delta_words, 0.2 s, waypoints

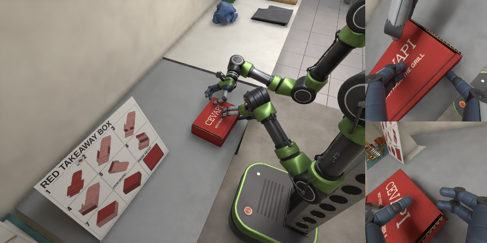R 132 777 789, -72 52 -46, -35 30 89, 44, tips 0 -33 130, 12 32 131, -12 25 127. L 230 787 698, -47 79 40, 88 45 14, 82, tips 0 50 145, 12 -48 146, -12 -52 146. Base. Camera 847, 0 76 65, 100 0 0

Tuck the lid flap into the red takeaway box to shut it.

R left 5 up 2 away 4 tipaway 0 close 1t500500500i500500499m500500501 L right 2 down 2 near 3 ccw 2 tipleft 2 close 15t500498500i500500500m500521501 B500500500
